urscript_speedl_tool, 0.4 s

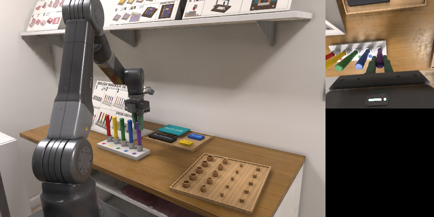R -125 392 1118, 0 100 0, 78 0 -62, 20. Base. Camera 529, -1 27 96, 100 4 0

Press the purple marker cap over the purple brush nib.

speedl(in_tool([-0.002, 0.000, 0.008, 0.00, 0.00, 0.00]), a=5)
rq_move(255)
set_base([0.000, 0.000, 0.000])
